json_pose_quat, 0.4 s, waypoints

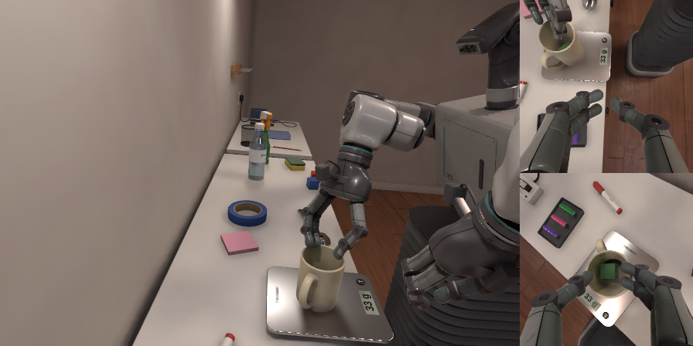R 575 337 139, 23 37 -90, 66 -74 -14, 38, tips 0 -27 145, 12 28 147, -12 27 146. L 465 480 172, 0 -41 -91, -100 0 0, 10, tips 0 14 146, 12 -12 146, -12 -13 147. Camera 700 802 446, 1 -93 -37, -100 -4 8
{"right": {"position": [0.575, 0.337, 0.139], "rotation": [0.140, -0.916, -0.332, -0.175], "gripper": 0.038, "thumb": [0.000, -0.027, 0.145], "index": [0.012, 0.028, 0.147], "middle": [-0.012, 0.027, 0.146]}, "left": {"position": [0.465, 0.480, 0.172], "rotation": [0.147, 0.691, -0.692, 0.147], "gripper": 0.010, "thumb": [0.000, 0.014, 0.146], "index": [0.012, -0.012, 0.146], "middle": [-0.012, -0.013, 0.147]}}

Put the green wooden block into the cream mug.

{"right": {"position": [0.576, 0.338, 0.142], "gripper": 0.043, "thumb": [0.000, -0.030, 0.145], "index": [0.012, 0.030, 0.147], "middle": [-0.012, 0.029, 0.146]}, "left": {"index": [0.012, -0.013, 0.147]}}
